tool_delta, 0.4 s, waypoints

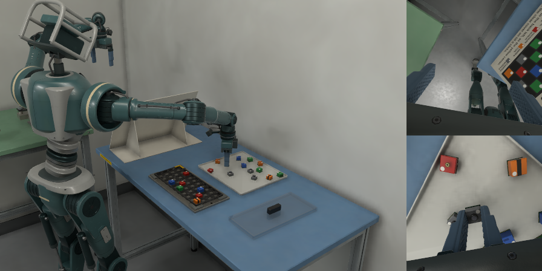R 109 864 1701, 0 100 0, 12 0 99, 20. L -500 502 2089, 0 100 0, 83 0 -56, 110. Base. Camera 910, 0 40 92, 100 0 0

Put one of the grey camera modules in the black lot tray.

R652452486500501553496 L500500500 B500500500
